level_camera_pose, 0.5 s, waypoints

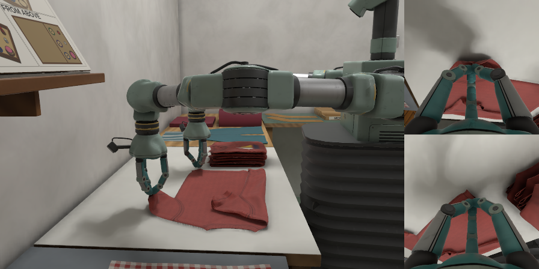R -23 335 1167, 0 100 0, 99 0 13, 0, tips 0 -4 147, 6 4 148, -5 5 147. L -142 312 854, -1 100 0, -55 -1 83, 0, tips 0 6 147, 2 -3 146, -8 -5 145. Base. Camera 368, 0 20 98, 100 2 0
R494584542500600500599500513000t500500500i500500500m500500500 L465578463499600500445499583000t500500500i500500500m500500500 B500500500

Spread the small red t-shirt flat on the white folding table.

R496582541t500504497i492495495m507495496 L468574463500600500445500583026t500477485i475516477m525515480
